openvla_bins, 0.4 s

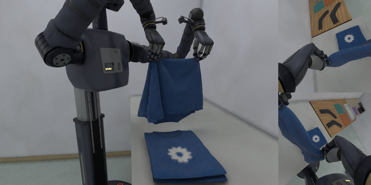R 79 -165 709, -10 89 44, 47 43 -77, 0, tips 12 41 123, 22 51 126, 1 51 126, -13 47 122, -27 49 109. L 305 -179 757, -9 88 46, -38 -46 80, 0, tips 21 -36 125, 22 -53 127, 4 -49 126, -13 -47 122, -28 -48 109. Base. Camera 447, -2 -97 -23

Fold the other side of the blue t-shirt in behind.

117 127 154 145 135 139 0 128 128 128 128 128 128 128 128 128 128 128 128 128 128 128 119 129 139 145 135 136 0 128 128 128 128 128 128 128 128 128 128 128 128 128 128 128 128 128 128
